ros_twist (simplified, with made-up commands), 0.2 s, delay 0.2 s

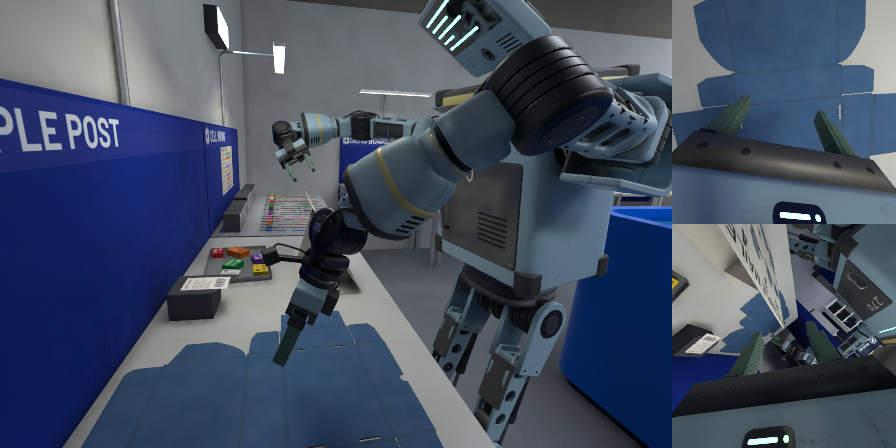R 406 -452 349, -22 76 -62, -86 15 49, 60. L 568 156 129, 35 -12 -93, -41 -91 -4, 90. Base. Camera 658 644 460, -31 -92 -25, -95 32 3

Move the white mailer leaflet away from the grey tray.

right_twist: {linear: {x: -0.062, y: 0.009, z: -0.139}, angular: {x: 0.01, y: 0.00, z: -0.03}}
right_gripper: {position: 0.040}
left_twist: {linear: {x: -0.103, y: -0.037, z: -0.047}, angular: {x: 0.04, y: 0.45, z: 0.45}}
left_gripper: {position: 0.090}
cmd_vel: {linear: {x: 0.000, y: 0.000}, angular: {z: 0.00}}
